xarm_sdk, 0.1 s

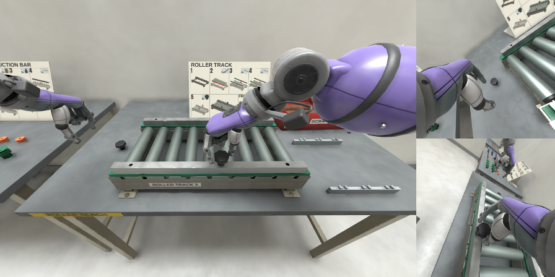R 448 -32 952, 0 0 -100, 26 96 0, 15, tips -5 25 125, 34 66 126, 6 44 70, -10 41 62. L 527 358 967, 0 0 -100, -100 -1 0, 33, tips 15 -13 124, 15 -80 126, 6 -43 74, -10 -40 66. Base. Head 0 39. Camera 202 0 1204, 78 0 -63, 0 -100 0
right.set_servo_cartesian([448.0, -32.2, 951.5, 179.9, 0.1, 164.8])
right.set_gripper_position(135)
right.move_thumb(-4.6, 24.7, 124.7)
right.move_index(34.1, 65.5, 125.7)
right.move_middle(6.4, 44.3, 69.5)
right.move_ring(-9.8, 41.2, 61.9)
left.set_servo_cartesian([527.1, 357.9, 966.7, 180.0, -0.2, -89.5])
left.set_gripper_position(297)
left.move_thumb(15.2, -13.3, 124.2)
left.move_index(15.2, -80.2, 125.7)
left.move_middle(6.2, -43.4, 74.1)
left.move_ring(-10.0, -39.9, 65.6)
base.move(0.0, 0.0, 0.0)
head.move(0.0, 38.9)

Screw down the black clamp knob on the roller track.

right.set_servo_cartesian([448.0, -32.2, 951.6, 179.9, 0.1, 164.8])
right.set_gripper_position(0)
right.move_thumb(5.2, 38.2, 123.8)
right.move_index(27.2, 52.5, 122.7)
right.move_middle(6.4, 44.3, 68.7)
right.move_ring(-9.8, 41.2, 61.6)
left.set_gripper_position(298)
left.move_thumb(15.5, -12.8, 124.2)
left.move_index(15.2, -80.4, 125.7)
left.move_middle(5.8, -44.1, 73.4)
left.move_ring(-10.0, -39.9, 65.5)
base.move(0.1, -0.1, 0.0)
